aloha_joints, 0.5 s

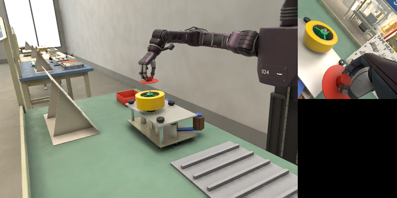R joints 120 81 -113 103 90 -59 9, 483 -364 204, 1 1 -100, 97 23 1, 19, tips 13 23 104, 19 55 105, 3 54 105, -9 35 47, -18 35 43. Torso joints 665. Base. Camera 968 614 445, -42 -86 -30, -89 46 -7
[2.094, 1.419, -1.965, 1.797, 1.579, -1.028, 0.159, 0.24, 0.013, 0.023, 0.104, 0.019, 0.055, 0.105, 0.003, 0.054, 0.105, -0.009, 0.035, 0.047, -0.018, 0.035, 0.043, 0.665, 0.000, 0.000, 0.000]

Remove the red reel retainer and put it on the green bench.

[1.888, 1.524, -2.046, 1.753, 1.537, -0.771, 0.033, 0.06, 0.016, 0.055, 0.089, 0.017, 0.037, 0.098, 0.004, 0.040, 0.098, -0.009, 0.035, 0.047, -0.018, 0.035, 0.043, 0.665, 0.000, 0.000, 0.000]
